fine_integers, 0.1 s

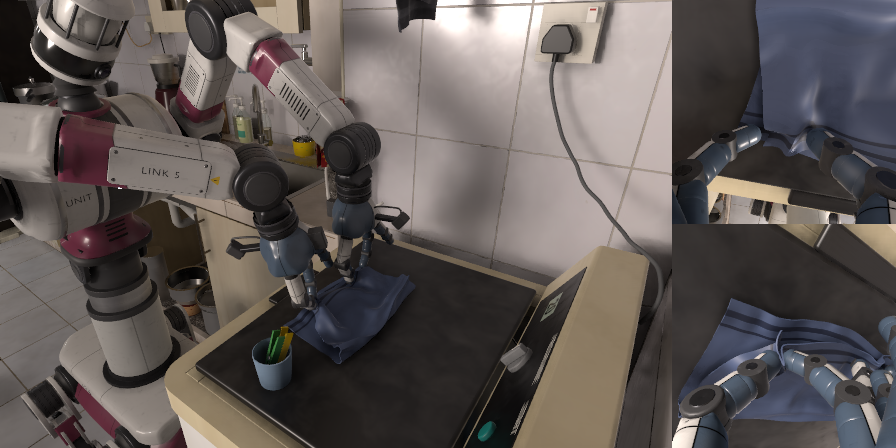R 608 60 43, 8 29 -96, -54 82 20, 0, tips 0 -11 145, 23 77 145, 0 6 147, -23 78 145. L 604 197 23, 0 4 -100, 13 -99 -4, 35, tips 0 27 145, 23 -101 130, 0 -26 147, -23 -101 130. Camera 988 -352 459, -55 70 -46, 80 60 -3
60806,6016,4330,-8181,28483,3838,0,0,-1078,14548,2303,7714,14503,0,578,14743,-2303,7750,14527,60434,19684,2313,-30957,-1955,-1,3477,0,2685,14494,2303,-10147,13019,0,-2562,14661,-2303,-10120,13026

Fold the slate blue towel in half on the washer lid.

60810,6014,4333,-8183,28482,3835,14,0,634,13739,2303,7732,14494,0,-2010,13246,-2303,7704,14473,60382,19995,2313,-30955,-1961,7,3447,0,2771,14475,2303,-10299,12922,0,-2530,14645,-2303,-10217,12910
